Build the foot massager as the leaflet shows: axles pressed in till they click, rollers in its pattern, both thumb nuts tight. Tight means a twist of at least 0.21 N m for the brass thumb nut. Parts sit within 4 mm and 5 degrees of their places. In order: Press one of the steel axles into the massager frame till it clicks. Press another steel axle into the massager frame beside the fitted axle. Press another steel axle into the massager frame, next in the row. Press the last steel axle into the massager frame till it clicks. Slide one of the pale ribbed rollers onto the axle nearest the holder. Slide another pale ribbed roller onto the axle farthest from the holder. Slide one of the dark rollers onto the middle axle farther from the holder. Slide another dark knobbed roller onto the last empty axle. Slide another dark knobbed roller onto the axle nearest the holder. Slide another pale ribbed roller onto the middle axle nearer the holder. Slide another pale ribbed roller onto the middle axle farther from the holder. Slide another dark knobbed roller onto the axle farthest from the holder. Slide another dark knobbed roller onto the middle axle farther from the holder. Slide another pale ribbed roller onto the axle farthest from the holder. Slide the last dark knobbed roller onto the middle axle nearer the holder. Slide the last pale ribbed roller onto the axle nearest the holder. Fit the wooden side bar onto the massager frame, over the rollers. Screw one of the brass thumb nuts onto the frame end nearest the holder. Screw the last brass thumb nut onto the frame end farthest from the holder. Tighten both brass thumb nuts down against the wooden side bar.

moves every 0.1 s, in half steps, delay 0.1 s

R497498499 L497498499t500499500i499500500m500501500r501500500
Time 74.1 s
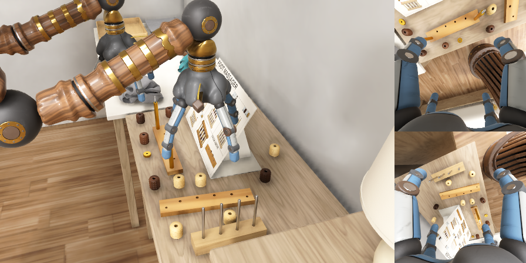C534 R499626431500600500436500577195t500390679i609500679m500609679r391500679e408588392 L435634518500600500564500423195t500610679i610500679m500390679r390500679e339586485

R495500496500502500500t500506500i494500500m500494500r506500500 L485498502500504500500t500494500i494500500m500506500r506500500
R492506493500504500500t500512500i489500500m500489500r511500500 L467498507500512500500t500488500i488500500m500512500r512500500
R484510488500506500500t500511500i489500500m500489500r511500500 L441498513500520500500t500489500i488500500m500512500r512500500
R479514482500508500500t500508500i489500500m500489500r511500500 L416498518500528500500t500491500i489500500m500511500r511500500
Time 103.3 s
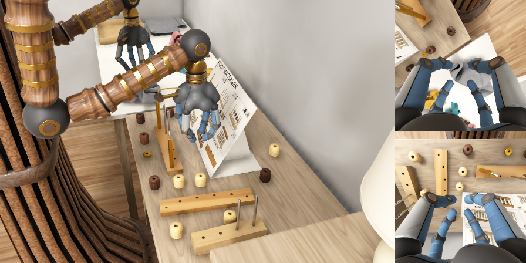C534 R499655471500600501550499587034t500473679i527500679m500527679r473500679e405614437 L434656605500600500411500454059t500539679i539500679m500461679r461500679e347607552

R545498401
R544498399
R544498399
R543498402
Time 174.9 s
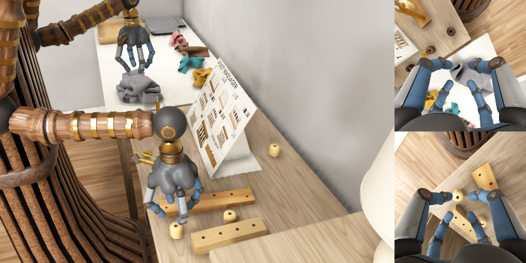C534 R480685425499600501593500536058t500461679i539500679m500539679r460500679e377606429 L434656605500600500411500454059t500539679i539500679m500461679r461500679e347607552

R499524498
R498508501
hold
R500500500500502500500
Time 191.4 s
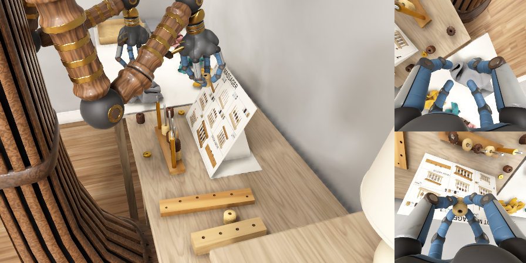C534 R498636530516598514528482594031t500476679i524500679m500526678r473500678e431615445 L433656605500600500411500454059t500539679i539500679m500461679r461500679e347607552

R405536515505522504500
R412542515503518505500
R429542512496514509500
R451540507490510510500
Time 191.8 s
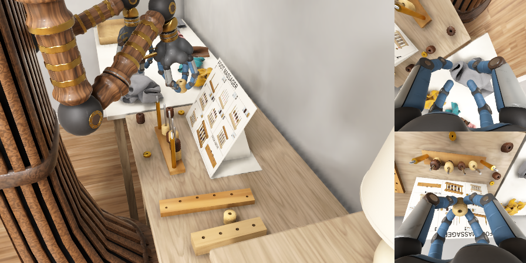C534 R480643534515598515541481589031t500476679i524500679m500526678r473500678e422616441 L433656605500600500411500454059t500539679i539500679m500461679r461500679e347607552

R469538506485508511500
R478540506484506512500
R483540503489502509500
R488540500
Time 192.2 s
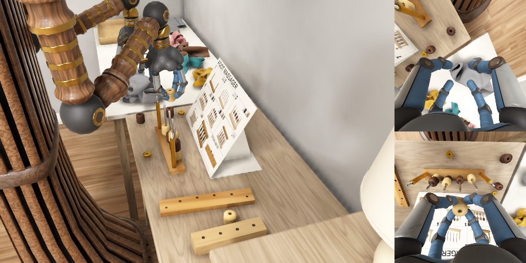C534 R472654536507600502549495587031t500476679i524500679m500526678r473500678e426615444 L434656605500600500411500454059t500539679i539500679m500461679r461500679e347607552

R493528495500500500500i482500491m499482491r518502491
R497514495
R499506498
R499504498
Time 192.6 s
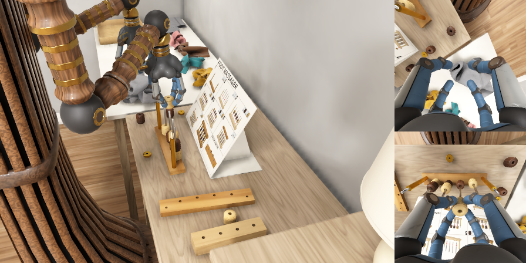C534 R470659535507600501549496587030t500476679i524500679m500526678r473500678e424615443 L433656605500600500411500454059t500539679i539500679m500461679r461500679e347607552

hold
hold
R499498498
hold
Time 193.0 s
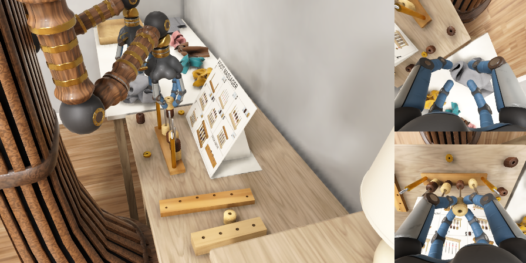C534 R470660535507600501549496587030t500476679i524500679m500526678r473500678e424615443 L434656605500600500411500454059t500539679i539500679m500461679r461500679e347607552

hold
R498510497
R495518496
R495520496
R498520497
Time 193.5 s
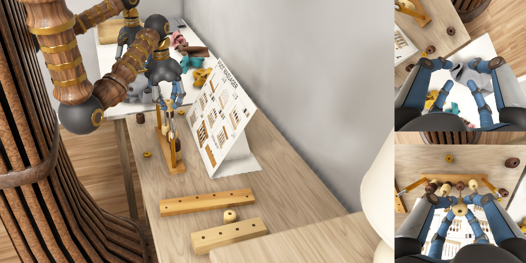C534 R470663535507600501549496587030t500476679i524500679m500526678r473500678e423615442 L434656605500600500411500454059t500539679i539500679m500461679r461500679e347607552

R499536498
R498556497
R498572497502502499500
R499578498
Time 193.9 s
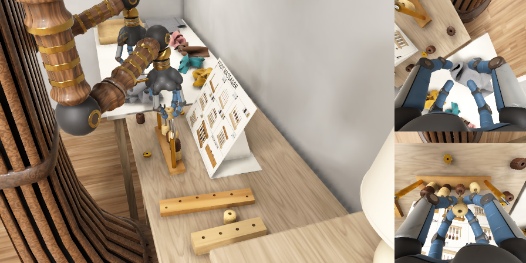C534 R470673535506600501549496587030t500476679i524500679m500526678r473500678e422616441 L434656605500600500411500454059t500539679i539500679m500461679r461500679e347607552

R499570498
R499554498
R499528498
hold
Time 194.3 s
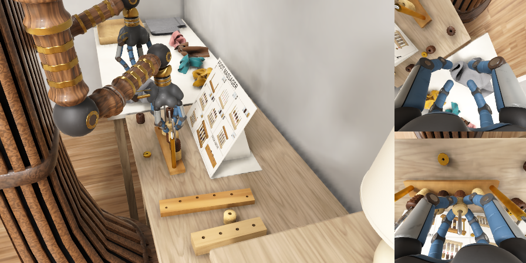C534 R470687535507600501549496587030t500476679i524500679m500526678r473500678e421616440 L434656605500600500411500454059t500539679i539500679m500461679r461500679e347607552

hold
hold
hold
R499500498t500506497i491500496m499491496r509500496 L506506494500506500500
Rt500501500i499500500m500499500r501500500 L515514489500514500500
